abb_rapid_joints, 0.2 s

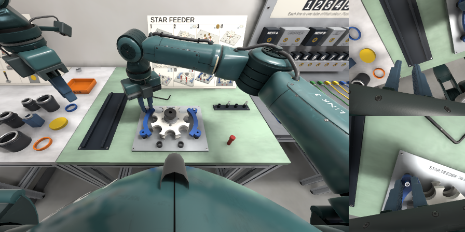R joints 92 -3 -85 76 90 -94 47, 435 103 53, 1 2 -100, 53 -85 -1, 18. L joints 114 66 -90 115 109 -105 17, 373 290 161, -1 -1 -100, -57 -82 1, 22. Torso joints 249. Base. Head 0 49. Camera 107 0 375, 66 0 -75, 0 -100 0
T_ROB_R: MoveAbsJ [91.5,-3.5,-85.0,75.6,90.1,-94.1,46.9], vmax, fine, tool0;
T_ROB_R: g_MoveTo 17.8;
T_ROB_L: MoveAbsJ [114.1,66.3,-90.1,115.2,109.2,-105.5,17.0], vmax, fine, tool0;
T_ROB_L: g_MoveTo 22.5;
Set_torso [249.4];
Set_base [0.0,0.0,0.0];
Set_head [0.0,48.7];

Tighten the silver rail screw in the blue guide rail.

T_ROB_R: MoveAbsJ [91.6,-3.4,-85.1,75.7,90.3,-93.8,18.4], vmax, fine, tool0;
T_ROB_L: MoveAbsJ [114.1,66.3,-90.1,115.2,109.2,-105.5,16.9], vmax, fine, tool0;
Set_head [-0.1,48.6];
